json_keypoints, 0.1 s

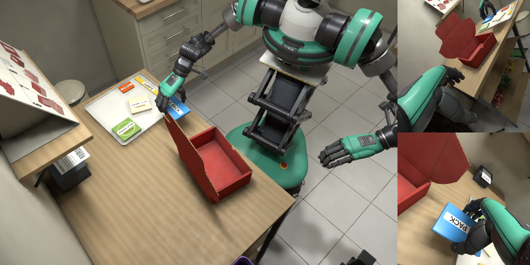R 530 -258 942, -1 0 -100, 97 -24 -1, 70, tips 15 4 124, 21 89 125, 4 89 125, -13 89 121, -27 83 111. L 432 333 988, 17 -18 -97, -62 75 -25, 83, tips 15 2 124, 21 -96 126, 4 -95 126, -12 -96 121, -28 -97 106. Base. Camera 1070 293 1785, -47 -38 -80, -60 80 -3
{"right": {"points": [531.2, -257.8, 1062.1, 486.2, -247.2, 942.6, 573.6, -269.0, 941.7], "thumb": [15.3, 4.0, 124.3], "index": [21.0, 88.8, 124.9], "middle": [3.7, 89.3, 124.9], "ring": [-12.6, 89.2, 121.4], "little": [-26.5, 82.9, 110.9]}, "left": {"points": [412.3, 355.2, 1104.0, 400.7, 371.6, 974.9, 464.3, 294.4, 1000.7], "thumb": [14.7, 2.5, 124.3], "index": [20.8, -96.3, 125.6], "middle": [3.9, -95.4, 125.7], "ring": [-12.2, -95.9, 121.1], "little": [-27.5, -97.2, 106.0]}, "base": [0.0, 0.0, 0.000]}

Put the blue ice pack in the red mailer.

{"right": {"points": [538.5, -204.1, 1065.8, 500.9, -194.0, 946.2, 573.5, -214.8, 945.4], "thumb": [15.3, 22.0, 123.5], "index": [20.9, 78.3, 124.7], "middle": [3.8, 84.4, 124.7], "ring": [-12.5, 86.5, 121.5], "little": [-27.0, 85.4, 108.8]}, "left": {"points": [412.5, 355.6, 1103.8, 400.8, 372.0, 974.6, 464.5, 294.7, 1000.5], "thumb": [14.8, 2.7, 124.3], "index": [20.7, -95.8, 125.6], "ring": [-12.1, -96.0, 121.1], "little": [-27.5, -97.4, 106.0]}, "base": [0.0, -0.1, 0.000]}
